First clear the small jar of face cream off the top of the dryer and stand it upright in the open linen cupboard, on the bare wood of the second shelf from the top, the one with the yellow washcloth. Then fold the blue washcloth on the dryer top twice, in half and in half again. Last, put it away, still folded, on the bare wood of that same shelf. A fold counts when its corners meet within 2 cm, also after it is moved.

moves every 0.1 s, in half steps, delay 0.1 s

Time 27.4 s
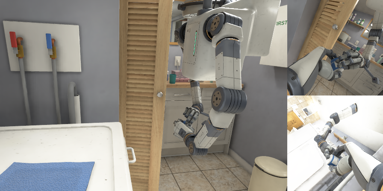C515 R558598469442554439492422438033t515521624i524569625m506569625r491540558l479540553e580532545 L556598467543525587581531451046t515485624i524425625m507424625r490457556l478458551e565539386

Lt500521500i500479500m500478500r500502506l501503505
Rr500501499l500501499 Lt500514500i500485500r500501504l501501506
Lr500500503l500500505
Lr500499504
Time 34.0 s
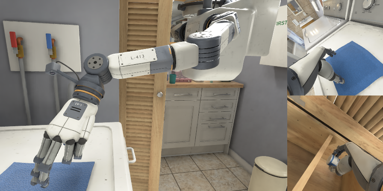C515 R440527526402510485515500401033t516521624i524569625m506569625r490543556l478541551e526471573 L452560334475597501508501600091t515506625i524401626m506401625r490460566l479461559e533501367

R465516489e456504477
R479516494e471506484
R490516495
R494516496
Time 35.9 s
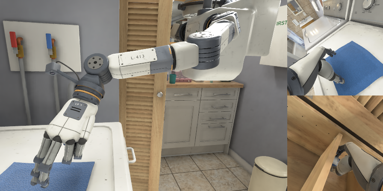C515 R431534523402510485515500401033t515521624i524569625m506569625r490543556l478541551e511473565 L452560333475597501508501600091t515506625i524401626m506401625r490460566l479461559e533501367

Rt500498500i500502500m500502500
Rt500497500i500505500m500504500
Rt500492499i500512500m500511500r500499502l500499501
Rt500489499i500514500m500514500r500497503l501497503
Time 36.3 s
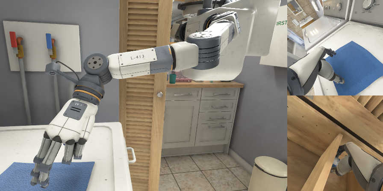C515 R431534524402510485515500401040t515517625i524572625m506572625r490543556l478541551e511473565 L452560334475597501508501600091t515506625i524401626m506401625r490460566l479461559e533501367

Rt500493500i500510500m500510500r500498506l500498505
Rt500498500i500504500r500499504
Rr500500503l500500502
Rr500500502l501500502
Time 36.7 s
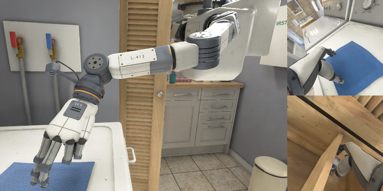C515 R431534524402510485515500401059t515510624i524584625m506583625r490540562l478539556e511473565 L452560334475597501508501600091t515506625i524401626m506401625r490460566l479461559e533501367

Rr500500502
Rr500500502
Rr500500502l500500502
R500498500r500500502
Rr500500502
Rl500500501
R504500500
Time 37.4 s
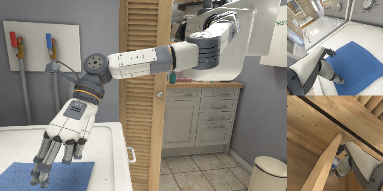C515 R431534523402510485515499401059t515510624i524584626m506583625r490540565l479539559e511473565 L452560333475597501508501600091t515506625i524401626m506401625r490460566l479461559e533501367

R508498501
R518496505
R531494506
R543488507
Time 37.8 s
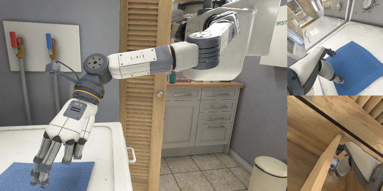C515 R434533524402510485515500401059t515510624i524584626m506583625r490540566l478539559e515472568 L452560333475597501508501600091t515506625i524401626m506401625r490460566l479461559e533501367

R551484512e552490528
R555480514500498500500e541474517
R555476516e526456504
R554472520
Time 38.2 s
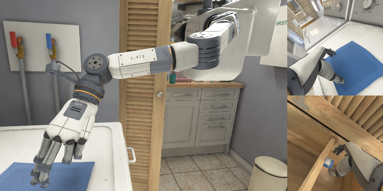C515 R444531526402511485515500401059t515510624i524584626m506583625r490540566l478539559e523469572 L452560334475597501508501600091t515506625i524401626m506401625r490460566l479461559e533501367

R554468526
R557462532
R548466528
R532476520
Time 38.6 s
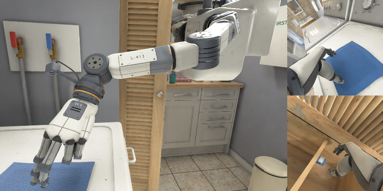C515 R456524532402511485515500401059t515510624i524584626m506583625r490540566l478539559e527456569 L452560334475597501508501600091t515506625i524401626m506401625r490460566l479461559e533501367

R515488511
hold
hold
L498510498500498500500
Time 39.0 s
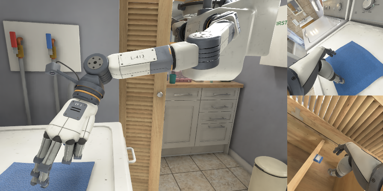C515 R461521535402510485515500401059t515510624i524584626m506583625r490540566l478539559e528452568 L452560334475597501508501600091t515506625i524401626m506401625r490460566l479461559e533501367

L498524498498494500500
L498540500498492500500
R500500500 L496548500498492502500
L498546500498492502500
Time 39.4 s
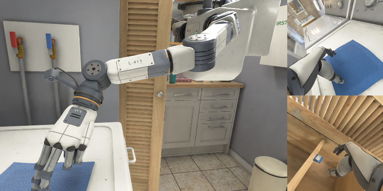C515 R460521535402510485515500401059t515510624i524584626m506583625r490540566l478539559e528452568 L451566333474597499503502600091t515506625i524401626m506401625r490460566l479461559e530505370

L498538500
L500530500
L502524500
L502514500
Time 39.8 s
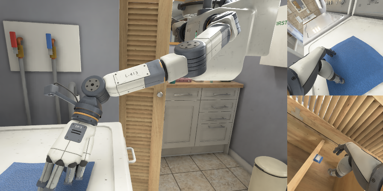C515 R461521535402510485515500401059t515510624i524584626m506583625r490540566l478539559e528452568 L451573333474596498501503600091t515506625i524401626m506401625r490460566l479461559e528507374

L504506504
L515502509
L523502512t499499500i499499500
L529502516t499495501i499501500m500503500r500500499
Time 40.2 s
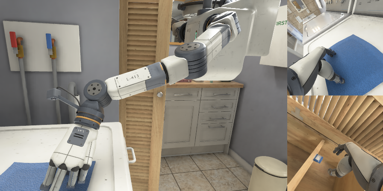C515 R461521535402510485515500401059t515510624i524584626m506583625r490540566l478539559e528452568 L453575334474596497501503600091t516506625i524401626m506401625r490460566l479461559e531508372

L532502518t499490502i499504501m500505500r500500497l500500497
L533502517t500489502i500505501m500506500e530490474
L533502517t499493501r500500497e528488476
L532502518t499499500i500501500m500501501r500500497l501499498e527496482
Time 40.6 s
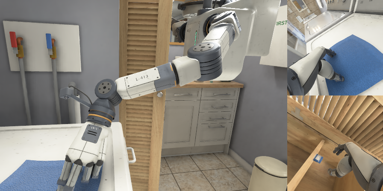C515 R461521535402510485515500401059t515510624i524584626m506583625r490540566l478539559e528452568 L460575338473596497501503600078t517497626i523404627m506405625r490460563l479461557e538507366

L529504516500500498500t498503499i500499499m500499500l501499498
L523504512t498504499i500498499r500500497l500500498
L515504509t498504499m500499500r500499499l500500499
Lt499503499
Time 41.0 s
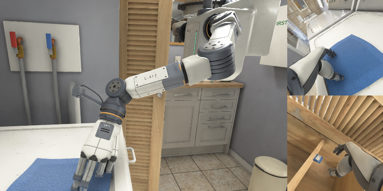C515 R461521535402510485515500401059t515510624i524584626m506583625r490540566l478539559e528452568 L465575341474596497500503600079t516498626i523404626m506405625r490460561l479460555e542506364

Lt499503499r500499502l500500501
L502502500i500499500l500500502
Lr500500503
L500502500l500501502
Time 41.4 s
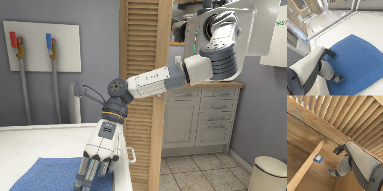C515 R461521535402510485515500401059t515510624i524584626m506583625r490540566l478539559e528452568 L466575342474596497501503600083t516501625i524403626m506404626r490459561l479460555e543506364

Lt499498500i500501500m500501500
L498494500t499488501i500506501m500506500
L498486500t500476500i499512501m500512499r499500498l501499498
L496474500500502500500t501468498i499516500m500516498r499500497
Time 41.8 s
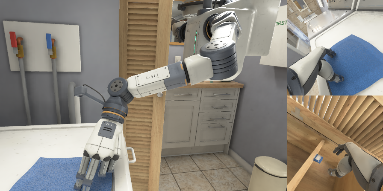C515 R461521535402510485515500401059t515510624i524584626m506583625r490540566l478539559e528452568 L465574342474597497501503600068t515492626i523408627m506410625r490459563l478461557e543506363

L496468502500504498500t501473496i499515499m500514498
L497474510500510494500t499505499i501495498m500503500r500501504l500501504
L499484516497518492500t499507500i501502499m500503501
L504492522497522492500t499509501i501505499m500503501
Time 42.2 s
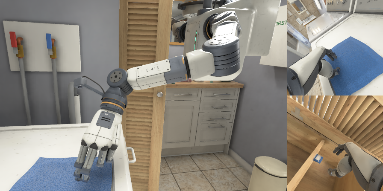C515 R461521535402510485515500401059t515510624i524584626m506583625r490540566l478539559e528452568 L465569343477597498506503600042t516475624i523416626m506421624r490460563l479461557e543504362

L506498520497520492500i500512500m500504501r500500502
Li500505500m500504500
Li500504500m500504500
L500500500t501490499i500504500m500505499r500500499l500500499
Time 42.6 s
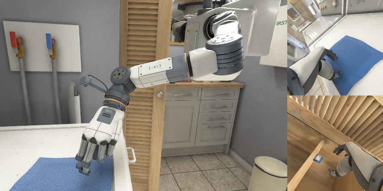C515 R461521535402510485515500401059t515510624i524584626m506583625r490540566l478539559e528452568 L466568346481598499517505598040t515479624i523425625m506425625r490460566l479461560e545503361

L500500502500502498500t500501500i500501500m500500501r500499500l501500500
L501502508500508496500t501489498i500505499m500505499r500500498l501500499
L503502516498514494500t499504501i501500500m500500501r500500501l500500501
L506504522497522492500i500500501
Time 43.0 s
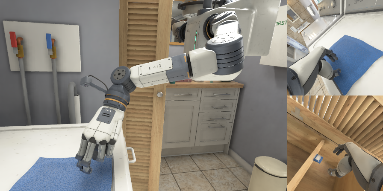C515 R461521535402510485515500401059t515510624i524584626m506583625r490540566l478539559e528452568 L466569348483599499522505598030t516473623i524429625m506429625r490460565l479461559e545503361

L506506526497528488500r500500501
L506506530497530486500t500503500i500499500m500499500
L505506532497530486500
L506506530497528486500
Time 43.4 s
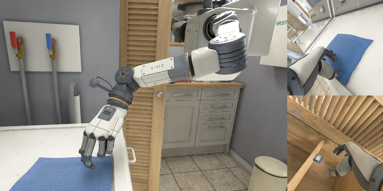C515 R461521535402510485515500401059t515510624i524584626m506583625r490540566l478539559e528452568 L468570353491600499542504591036t515478624i524428626m506428626r490460566l478461560e546502360

L506508524497524490500
L503514516499518492500
L503518510500510494500
L500520506500504498500
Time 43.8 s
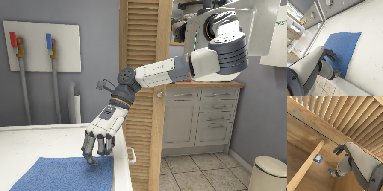C515 R461521535402510485515500401059t515510624i524584626m506583625r490540566l478539559e528452568 L469572358499600498556502583036t515478624i524427625m506428625r490460566l478461560e547502360

L500518502
L500512498
L500506498
hold
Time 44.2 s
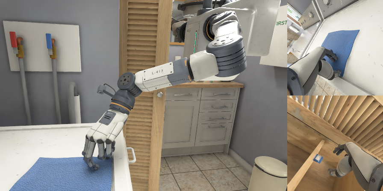C515 R461521535402510485515500401059t515510624i524584626m506583625r490540566l478539559e528452568 L469575358499600498557502582036t515479624i524428625m506428625r490460566l478461560e546504361

hold
L500502500t500495500i500505500m500505500
hold
Lm500505500
Lt500496500i500505500m500505500
Lt500496500i500505500m500505500
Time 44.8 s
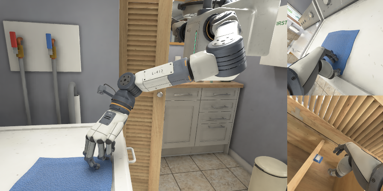C515 R461521535402510485515500401059t515510624i524584626m506583625r490540566l478539559e528452568 L469575358499600498556502583027t515474624i524432625m506433625r490460566l478461560e546504361

Li500505500m500505500
Lt500496500i500505500m500505500
Lt500496500i500505500m500505500
Lt500496500i500505500m500505500
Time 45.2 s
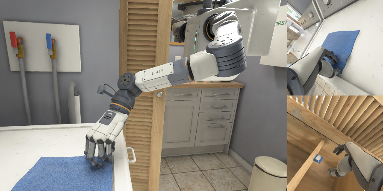C515 R461521535402510485515500401059t515510624i524584626m506583625r490540566l478539559e528452568 L469575358499600498556502582017t515470624i524438626m506439625r490460566l478461560e546504361

Lt500496500i499506500m500505500
Lt500496500i499506500m500505500
Lt500495500i500506500m500505500
Lt500495500i500507500m500506500
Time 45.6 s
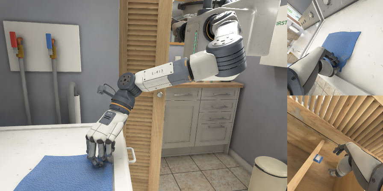C515 R461521535402510485515500401059t515510624i524584626m506583625r490540566l478539559e528452568 L469575358499600498556502582006t515466625i524445626m506445626r490460566l478461560e546504361

Lt500495500i500507499m500506500
Lt500494500i500507499m500506500
Lt500494500m500505500
Lt500494500
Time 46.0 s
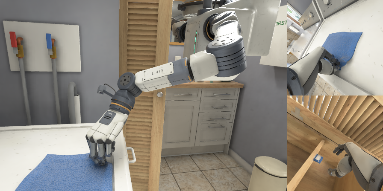C515 R461521535402510485515500401059t515510624i524584626m506583625r490540566l478539559e528452568 L469575358499600498556502582000t515462625i524451625m507451626r490460566l478461560e546504361

Lt500492499m500502499
hold
Lt500493497i499503499m499503498l501500499
Lt501489496i498505498m499505497r500500497l501500497
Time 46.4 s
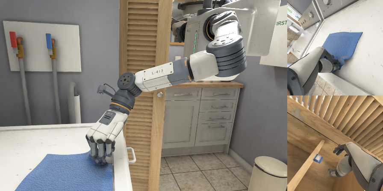C515 R461521535402510485515500401059t515510624i524584626m506583625r490540566l478539559e528452568 L469575358499600498557502582000t515459626i524452625m507452626r490460566l478461560e546504361

Lt501487495i498506498m499506497
Lr500500497
Lr500500497l501499497
Lr500500497
hold
